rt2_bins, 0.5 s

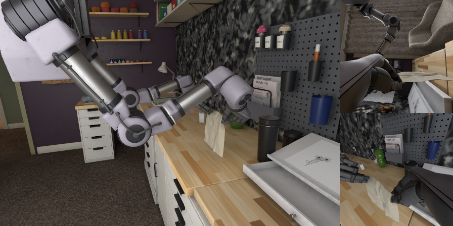R 589 -75 254, -20 61 -76, 95 31 0, 0, tips 15 39 126, 21 51 126, 5 48 126, -12 41 59, -27 39 53. L 585 73 252, 49 -71 -50, 62 69 -37, 0, tips 14 -40 126, 21 -51 125, 5 -49 126, -12 -41 59, -27 -39 54. Base. Camera 199 -768 495, 23 94 -26, 97 -24 -4

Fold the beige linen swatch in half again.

0 128 128 128 128 128 128 255 128 128 128 128 128 128 128 128 128 128 128 128 128 128 128 128 128 128 128 128 128 255 128 128 128 128 128 128 128 128 128 128 128 128 128 128 128 155 97 159
